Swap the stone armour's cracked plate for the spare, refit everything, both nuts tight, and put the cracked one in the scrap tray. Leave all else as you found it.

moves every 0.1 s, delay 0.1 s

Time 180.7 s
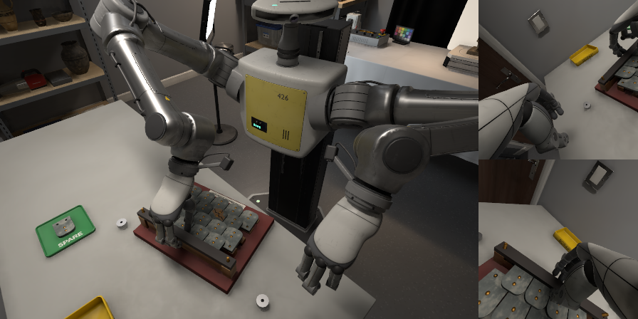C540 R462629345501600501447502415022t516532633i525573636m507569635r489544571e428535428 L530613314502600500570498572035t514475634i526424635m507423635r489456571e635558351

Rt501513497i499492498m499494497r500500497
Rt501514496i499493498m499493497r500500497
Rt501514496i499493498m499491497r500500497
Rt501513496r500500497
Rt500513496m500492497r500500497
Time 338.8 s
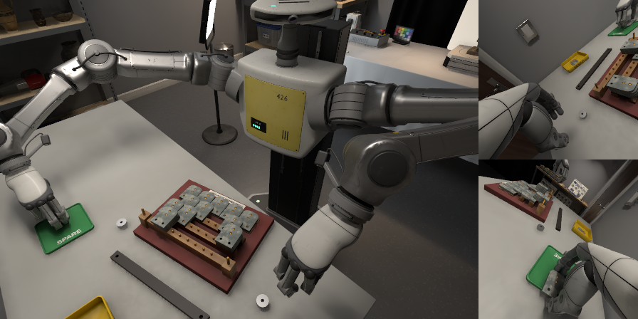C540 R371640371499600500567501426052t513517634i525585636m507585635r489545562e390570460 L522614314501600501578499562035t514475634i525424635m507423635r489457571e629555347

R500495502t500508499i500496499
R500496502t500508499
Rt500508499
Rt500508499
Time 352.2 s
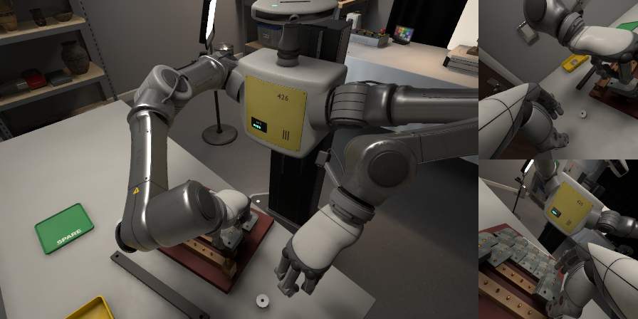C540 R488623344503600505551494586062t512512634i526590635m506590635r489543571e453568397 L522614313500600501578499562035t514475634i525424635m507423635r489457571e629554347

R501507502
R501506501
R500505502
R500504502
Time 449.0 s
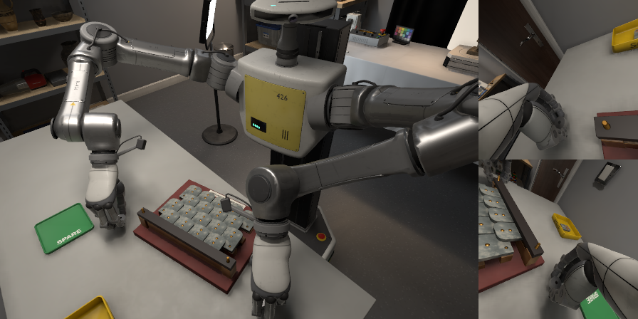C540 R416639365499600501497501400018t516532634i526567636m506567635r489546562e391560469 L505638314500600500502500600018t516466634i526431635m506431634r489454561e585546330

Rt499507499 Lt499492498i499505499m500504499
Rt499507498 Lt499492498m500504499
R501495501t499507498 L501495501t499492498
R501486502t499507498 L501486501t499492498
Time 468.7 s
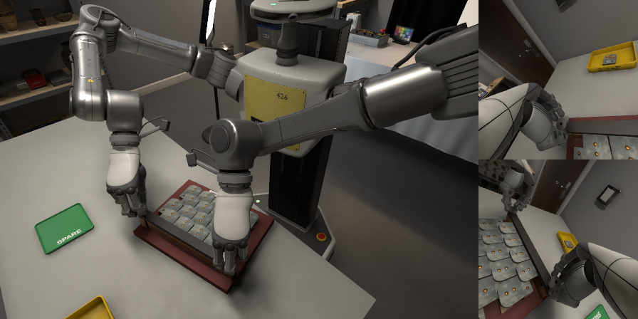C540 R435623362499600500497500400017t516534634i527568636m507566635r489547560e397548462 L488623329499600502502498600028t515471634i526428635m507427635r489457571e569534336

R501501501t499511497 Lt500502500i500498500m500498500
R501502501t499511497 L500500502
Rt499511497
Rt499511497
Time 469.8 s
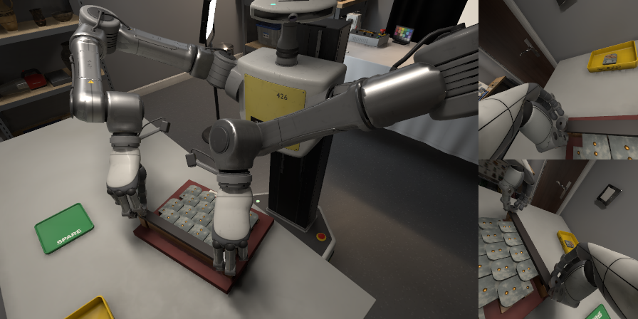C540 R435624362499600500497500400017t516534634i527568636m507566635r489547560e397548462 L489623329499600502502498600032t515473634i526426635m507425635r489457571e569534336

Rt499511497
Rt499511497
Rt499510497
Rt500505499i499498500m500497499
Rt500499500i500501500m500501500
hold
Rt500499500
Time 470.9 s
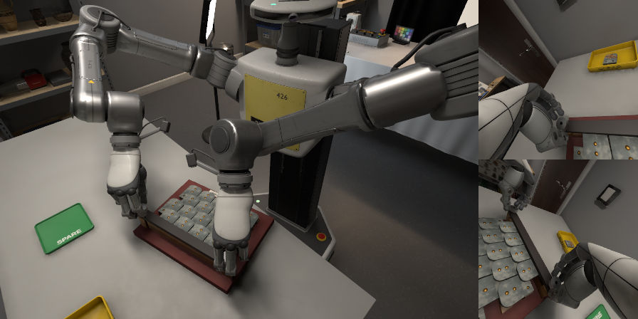C540 R435624362499600500497500400022t515531635i527571636m507569636r489547560e397548462 L489623329499600502502498600032t515473634i526426635m507425635r489457571e569534336

Ri499502500m500505500r500497507
Rm500501500r500498507
Rr500499506
hold
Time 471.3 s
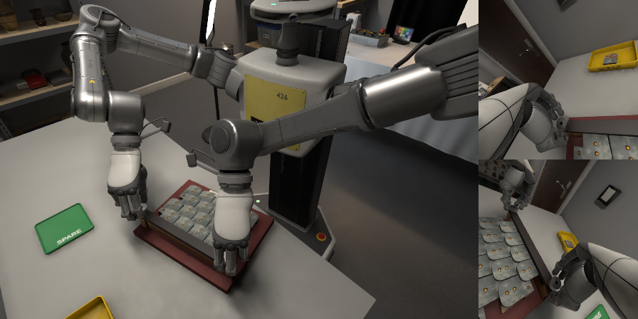C540 R435624362498600501497500400031t515527635i526574636m507575636r489544568e397548462 L489623329499600502502498600032t515473634i526426635m507425635r489457571e569534336

hold
Rr500500501 L501501501
Rt500501500 L501503501
R500500501 L500503501
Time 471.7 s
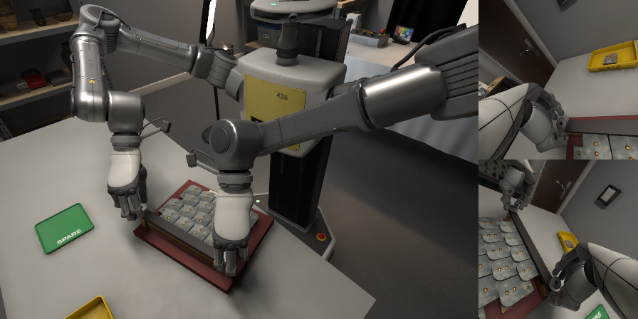C540 R435624362498600501497500400031t515527635i526574636m507574636r489544571e397548462 L489623329499600502502498600032t515473634i526426635m507425635r489457571e569534336

L500502501
L500501501
R501499502
hold
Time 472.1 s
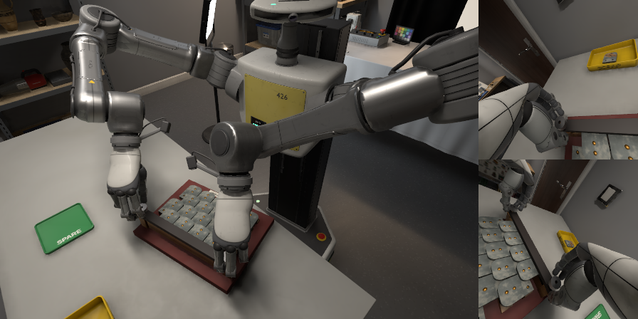C540 R435624362498600501497500400030t515528635i526574636m507574636r489543571e397548462 L488625329499600502502498600032t515473634i526426635m507425635r489457571e568535335

R501499501 L501499501
Rt500503500i500497500m500498500 Lt500498500i500501500m500501500
Rt501506500i500494500m500494500 Lt501494500i500505500m500505500
Ri500494500 Li500504500m500508500
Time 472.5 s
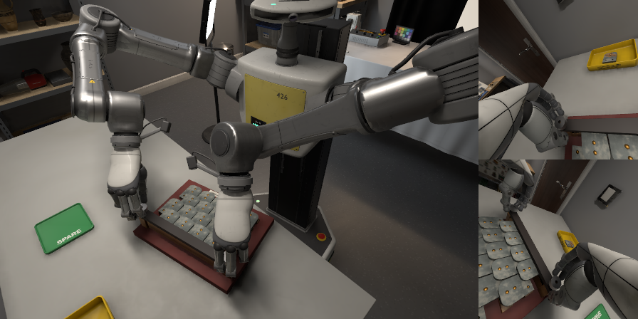C540 R435624362498600501497500400025t515531635i526571636m507572636r489543571e397548462 L489625329499600502502498600028t515471634i526427635m507426635r489457571e568535335

Rt501505500i500494500m500494500 Lt501495500i500504500m500505500
Rt500502499i500498499m500499499 Lt501496500i499500500m500505500
Rt500506498i499496498m500498498r500500498 Lt500499500i499501500m500501500
Rt501511497i499494498m500496498r500500497 Lt500495498i499503499m500503498r500500499
Rt501511497r500500497 Lt501490497i499506499m500505498r500500497
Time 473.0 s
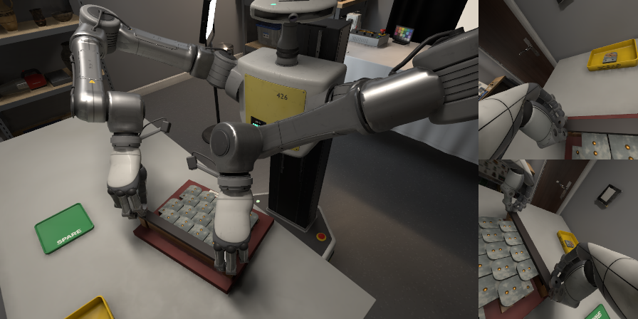C540 R435625362498600501497501400019t516534634i526569635m507568635r489544570e397548462 L489625329499600502502498600020t516467634i525429635m507431636r489457571e568535335

R501499501t501510497i499493498r500500497 Lt501489496i499506498m500506497
Rt500508498i499494499r500500497 Lt500490497i499507498m500506498r500500497
Rt500508498r500500497 Lt500490497r500500497
Rt500508498r500500497 Lt500490497r500500497
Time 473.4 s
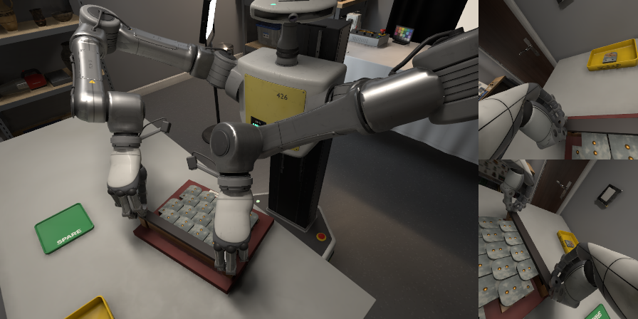C540 R435625362498600501497500400018t516534634i526569636m507568635r489544566e397548462 L489625329499600502502498600017t516465633i525430635m507432635r489457567e568535335

Rt500508498r500501497 Lt500490497r500500497
Lt500490497r500499497
Rt500508498r500501497 Lt500490497r500499497
Lt500490497
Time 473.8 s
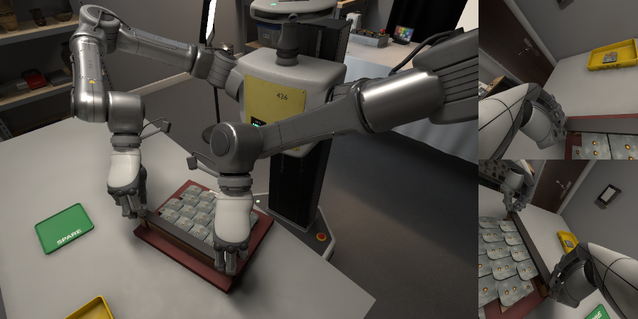C540 R435625362498600500497500400018t516534634i526569636m507568635r489545563e397548462 L489625329499600502502498600017t516465633i525430635m507432635r489456563e568535335

Lt500490497r500499498
Rt500508498r500502499 Lt500490497
R501499501500501500500t500508498m499497499 L501499501500501500500t500490497r500499499
R501500502500510500500t500508498 L500499501500511500500t500490497r500498499
R502501502500521500500t500508498 L500499501499522500500t500490497
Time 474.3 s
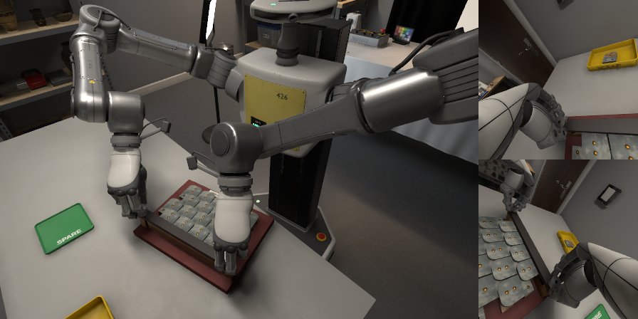C540 R435625362498600501495500400018t516534634i526569636m507568635r489547560e398547461 L489625329499600502504498600017t516465633i525430635m507433635r489455561e570535335

R502500501500528500500t500509498i499494498m500497499e519478482 L501499501499528501500t499490497i500506499e528511495
R501500501500529500500t500510497i499493497e521479479 L501499501500529501500t499490497
R501500501500529501500t500511496m500496498 L501499501500529501500t499490497
R501500501500530501500t500512496m500495498 L501500501500529501500t499490497
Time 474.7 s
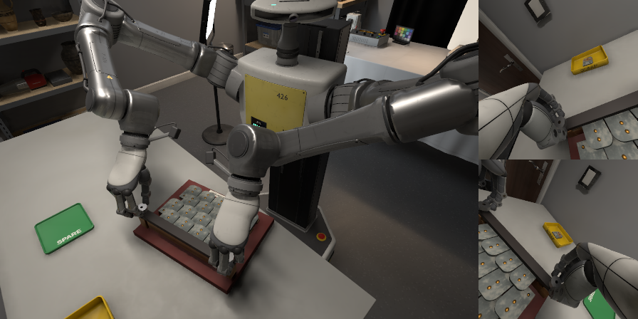C540 R435625362499600501458500409017t516535634i526569635m506568635r489547560e406538455 L489625329500600501542499591017t516465633i526430635m507433635r489453560e582540333

R501499501500530501500t500511497i498492498 L501499501500529501500t499490497
R501499501500530500500t500511497m500496499 L501499501500529500500t499490497
R501499500500529500500t500511497 L501500501500529500500t499490497e520507501
R501499501500529501500t500512497 L500500501500529501500t499490497e517504503
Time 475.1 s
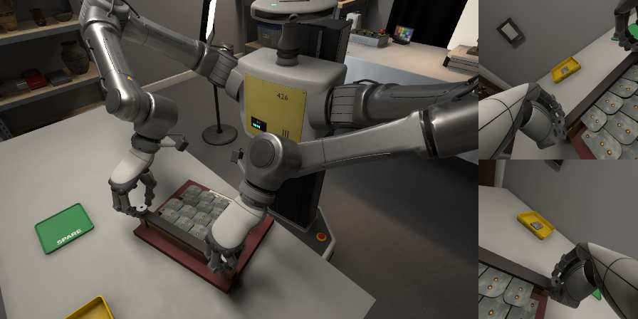C540 R435625362500600501425501434017t516534634i526569635m507567635r489547560e413535445 L489625329500600500575500566017t516465633i526430635m507433635r489453560e593544333

R501499501500530501500t500512497e523496473 L501499502500529501500t499490497
R501499501500530501500t500512497e521498474 L501500502500529500500t499490497
R500499501500529500500t500511497i499492498e518501474 L501500501500529500500t499491498i499506498m500506498
R500500501500529500500t500511497e516505475 L501500501500528500500t499491498e499499500
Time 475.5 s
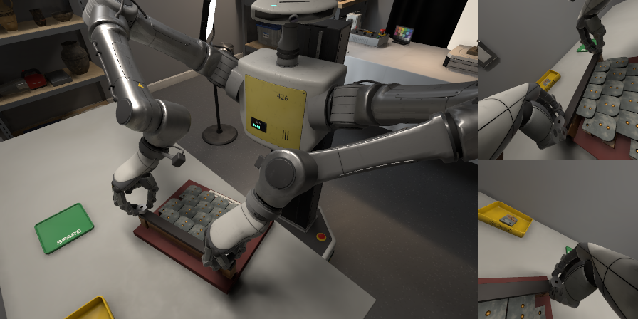C540 R435625362500600501404500471017t516535634i525569636m506567635r489547560e421533436 L489625328500600500596500529017t516464633i526430635m507432635r489453560e597543335

R500500501500530500500t500512497e516507476 L501499501500528500500t499491498e496504497
R501500500500530500500t500512497 L501500501500529500500t499491497
R500500501500529500500t500512497 L500500502499529500500t499492497i498507498
R500500501500529500500t500512496 L500500502499529499500t498492497
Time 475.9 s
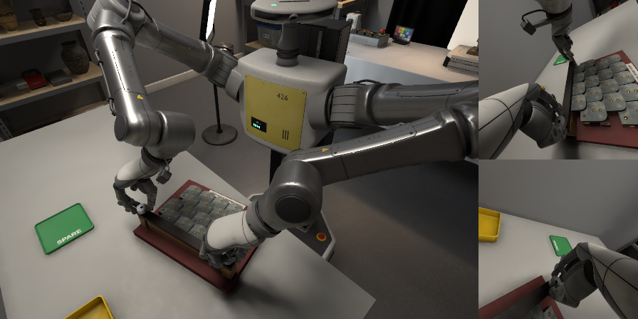C540 R434625361500600500401500513017t516535634i526569636m507567635r489547560e427535428 L489625328499600500599501489017t516464633i526430635m507432635r489453560e596545333

R500500500500529500500t500512496 L500499501500530499500t499491498
R500499501500529500500t499512496 L501499501500530499500t498493499
R500499501500529500500t499512497 L501499502500530500500t498492498e482517488
R500499501500529500500t499512497 L501500502500530500500t498491497e478515489
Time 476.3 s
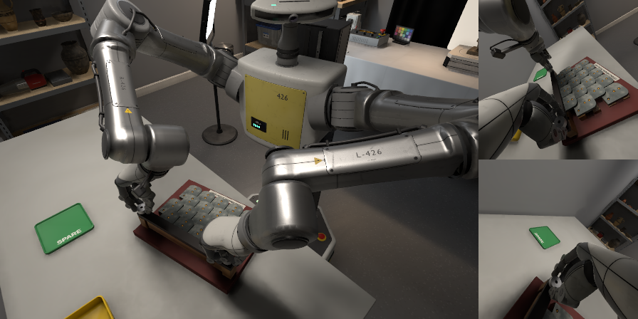C540 R434625361500600500414500552017t516534634i526568636m507567635r489547560e430540422 L489625327499600499586500449017t516464634i526430635m506432635r489453560e592553328

R500499501500529500500t499512497 L500500502500530500500t498491497e475514489
R500499501500529500500t499512497 L500499502500529499500t498491497
R500499501500529500500t499512496 L501499502500529499500t498491497
R499499501500529500500t499512496 L501499502499529499500t498491497
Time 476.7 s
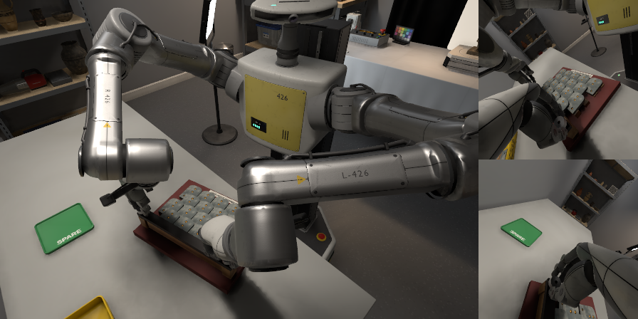C540 R434625361500600500443500582017t516534634i526568636m507567635r489547560e430545417 L489625327498600500558501419017t516465634i526431635m506432635r489453560e583559324

R499499501500529499500t499512496 L501499501499529500500t498490497e470509494
R499499502499529500500t499512497m500497499 L500499501499529500500t498490498i500505499e468507496
R499500502499529500500t499512497e495513496 L500499501499529499500t498490498e468508497
R499499502499529500500t499512496 L500499501499529499500t498490497e469508497
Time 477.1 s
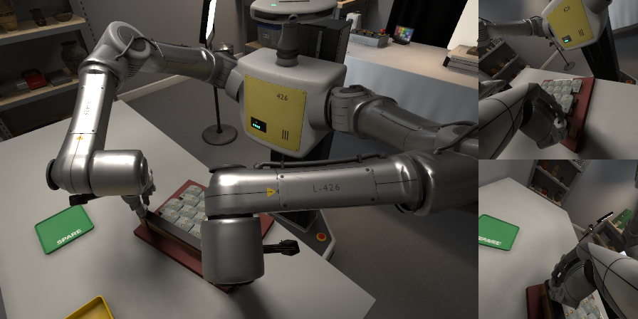C540 R434625362500600499481501598017t516534634i526568636m507567635r489547560e428551416 L488625327498600500519500402017t516465634i526431635m506432635r489453560e572562322

R499500502500529500500t499513496 L500499501499529499500t498490497e470507499
R499500502500529499500t499513496 L500499501499529499500t498490497e470506500
R499500502499529499500t499513496 L500499501499529499500t498491497e472506501
R499500502499529500500t499513496 L501499501499529500500t498491497m500507497e473501503
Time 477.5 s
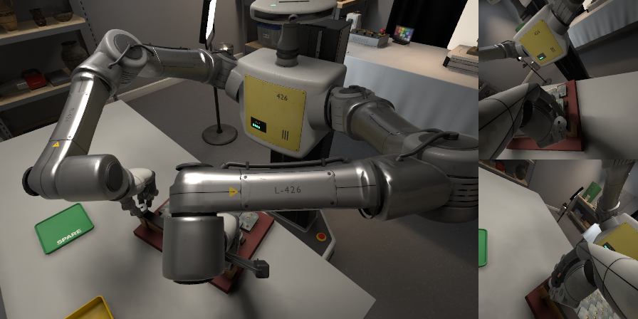C540 R434625362500600499523500597017t516534634i526568636m507567635r489547560e424554417 L488625327498600500478500403017t516465634i526431635m506432635r489453560e561563322

R499499502499529500500t499513496 L501499502499529500500t498491497e475500504
R500499502499529500500t499513496 L500499501499529499500t498490497e476501504
R499500502499529499500t499513496 L500499501499528499500t498490497m500506498e478503503
R499500502499529499500t499513496 L500499501499528500500t498490497e481503503
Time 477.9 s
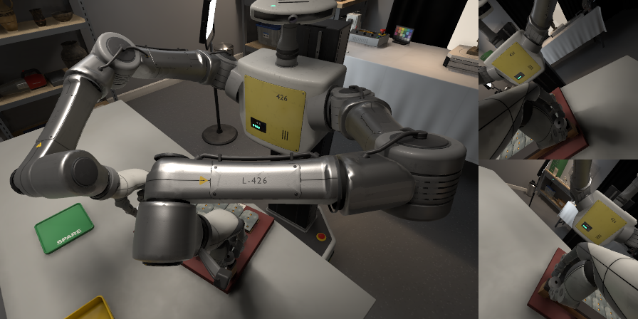C540 R434625362499600499560502580017t516534634i526568636m507567635r489547560e418556421 L487625328498600501440499420017t516465634i526432635m506433635r489453560e553563323

R499500502499529499500t499513496 L500499501499529500500t498490497e483496505
R499499502499528500500t498513496 L500499501499528500500t498490497e483487508
R499499502500519500500t498513496 L500499501499519500500t498490497e488488507
Rt498512496 L501499501t498490497m500506497
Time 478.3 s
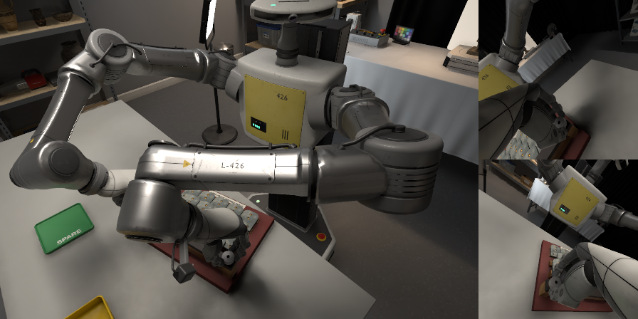C540 R434625362499600499587502550017t516534634i526568636m507567635r489547560e413555427 L487625328498600501414498450017t516465634i526432635m506433635r489453560e548559326

Rt498513496 Lt498490497
R500500502499500500500t498512497 L501499501t498490497
Rt498512497 Lt498490497
R500499502t498512497 Lt498490497
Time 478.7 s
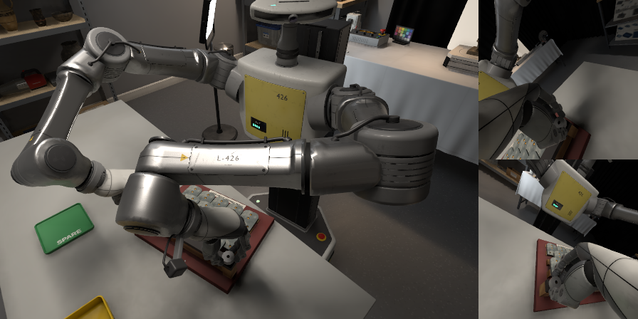C540 R434625362499600499588501547017t516534634i526568636m507567635r489547560e412555428 L487625328498600501412498452017t516465634i526432635m506433635r489453560e548559326

Rt498513496 Lt497490497
Rt498513496 Lt497490497
Rt498513496 Lt497490497
Rt498512496 Lt497490497
Rt498512496 Lt497490497
Rt498511497i499494498m500498499 Lt498491497i499503499m500505498
Rt499504499i500498499m500499500 Lt499496499i500501499m500502499
Rt500500501i500501500m500501500 Lt500501500i500499500m500499500
Rt500499500
Ri500501500m500501500 Lt500501500i500499500m500499500
Rt500499499i500501500m500501500 Lt500501500i500499500m500499500
Rt500498500i500502500m500502500 Lt500502500i500497500m500498500
Rt499494500i500505500m500507500r500499502 Lt499505500i500495500m500494500r500501502
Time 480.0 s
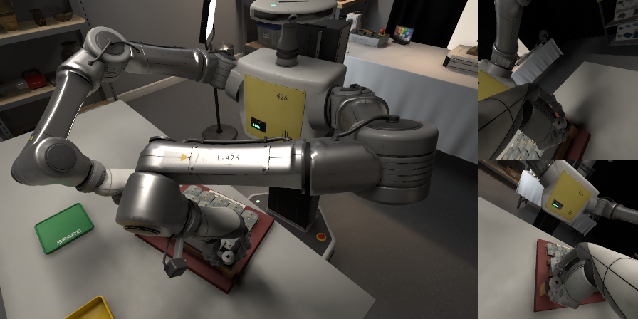C540 R434625362499600499588501547022t515532634i526570636m506569635r489547560e412555428 L487625328498600500412498452021t516468634i527430635m506431635r489453560e548559326

Rt499495500m500506500r500499505 Lt499505500r500503506
Rm500504500r500499506 Li499498500m501496500r500503507
Rr500499506 Lm501499500r500502507
Rr500499505 Lt500501500r500501505
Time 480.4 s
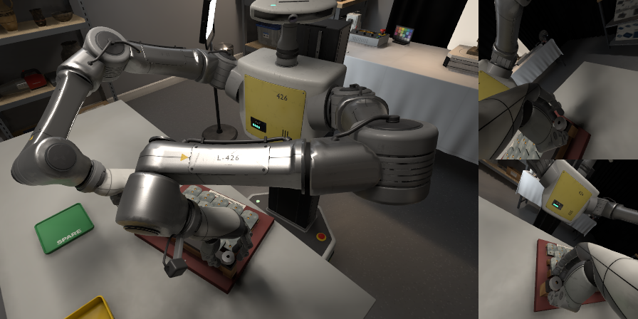C540 R434625362499600499588501547032t515526634i526575636m507575635r489545566e412555428 L487625328498600500412498452031t515473634i526426635m506425635r489456566e548559326

Rr500498504
Rr500499503 Li500499500r500500502
hold
R501500501500499500500r500500501 L501499501500499500500
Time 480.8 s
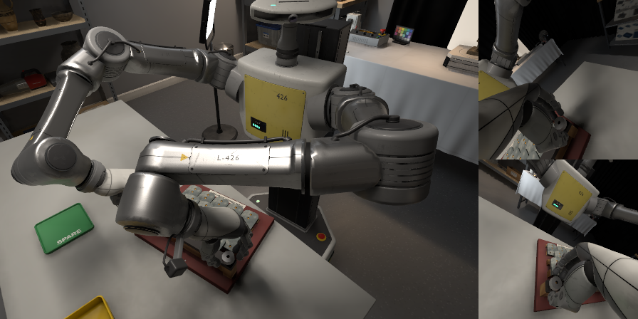C540 R434625362499600499588501547032t515526634i526575636m507575635r489544571e412554428 L487625328498600500412498452032t515473634i526425635m507425635r489457571e548559326

R501500501500484500500 L501499501500485500500
R501499501500466500500 L501499500500466500500
R502499500500455500500 L502500499501454500500e516499497
R502499500501451501500 L503500499501451500500e522496497
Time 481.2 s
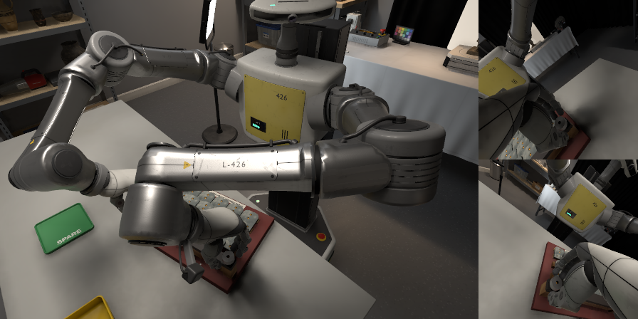C540 R434625362500600498563501578033t515526634i526575636m507575635r489544571e418556422 L488625327498600500438499422032t515473634i526425635m507425635r489457571e552559325

R502499501501451501500 L502498500501451500500e528496496
R502498502501451501500 L501497501501451500500e534496497
R501499502501451501500 L501498501501450501500e538494499
R501499503501450501500 L501499501501450501500e544500499
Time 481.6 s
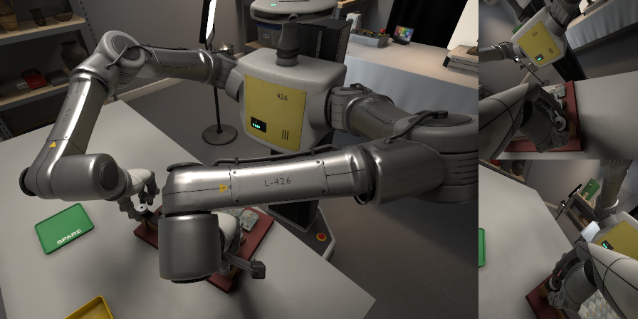C540 R434625362501600499498501600033t515526634i526575636m507575635r489544571e427553416 L488625327499600499503499400032t515473634i526425635m507425635r489457571e566556325

R501499503500451501500 L501498501501451501500e546500500
R501498503500451501500 L501499502501451501500e543494505
R500498502500451501500 L501498503501451501500e540486510
R499499503500451501500 L501498503500451501500e535481515
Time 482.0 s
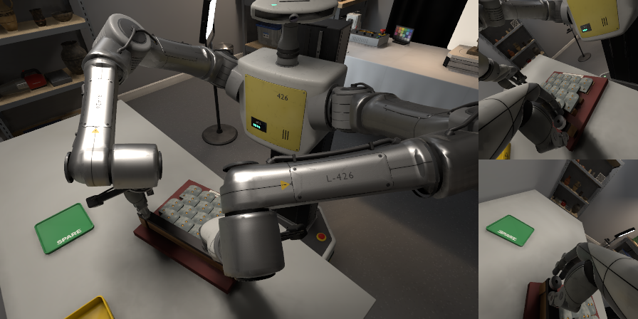C540 R434625361501600500434501575033t515526634i526575636m507575635r489544571e430544419 L489625327500600500566500425032t515473634i526425635m507425635r489457571e584552327

R499498503500451501500 L500498502500451501500e528473519
R500499503500452501500 L500499502500451501500e516463524
R500498502500460500500 L500498503500460501500
R500499502500472500500 L500497504500472501500
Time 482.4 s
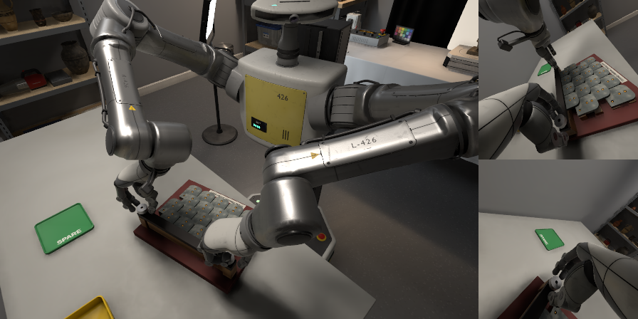C540 R435625361500600501402500520033t515526634i526575636m507575635r489544571e427537427 L490625327501600501598500481032t515473634i526425635m507425635r489457571e592538336

R499499501500479500500e494494511 L499498502499479501500e486465521
R500499501500481500500 L500499500499480501500e481466522
R501499502500480500500 L501499503500481500500e492483512
R500499503499474500500 L501500506500475499500e515519489
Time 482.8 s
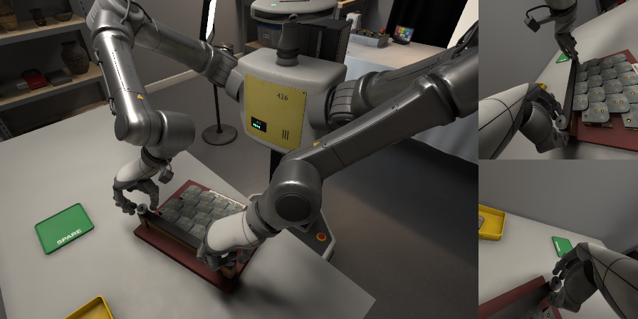C540 R435625361500600502401500490033t515526634i526575636m507575635r489544571e424534432 L490625328500600501599500511032t515473634i526425635m507425635r489457571e587527344

R500499502500466500500 L500500504500466500500e524543474
R500499501500460500500 L500498500499458502500e515543473
R499499501500456500500 L499497500499455501500e493525481
R498499502500452499500 L497497502500452500500e471504491
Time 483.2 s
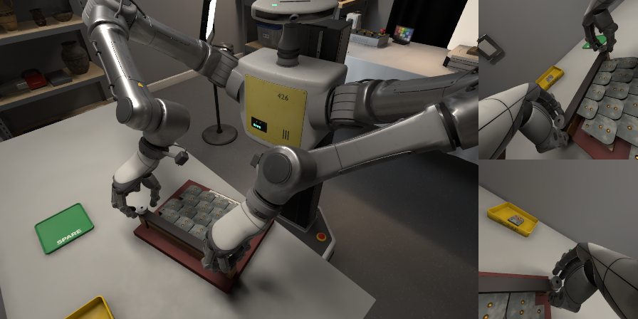C540 R435625361498600502421500439033t515526634i526575636m507575635r489544571e415534444 L490625328500600501579499561032t515473634i526425635m507425635r489457571e593541335

R498500503500451499500 L497499503500451500500e456488499
R498500503499452499500 L498499503500452500500e448481504
R499499502500453499500 L499500502500453499500e444480508
R499499500500460499500 L499500502500460498500e450483510
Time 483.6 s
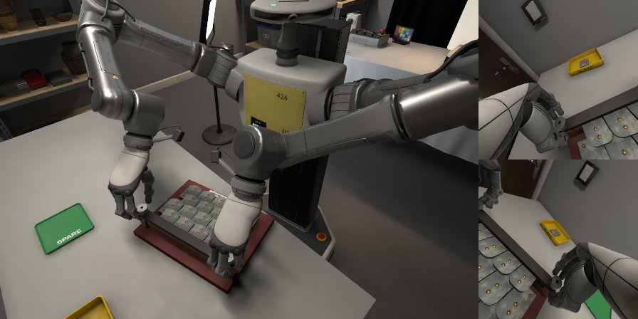C540 R435625362497600502478501403033t515526634i526575636m507575635r489544571e402542458 L489625329498600502522499598032t515473634i526425635m507425635r489457571e575535336

R498499500499478498500 L500500502500477498500e468491507
hold
hold
R502499500
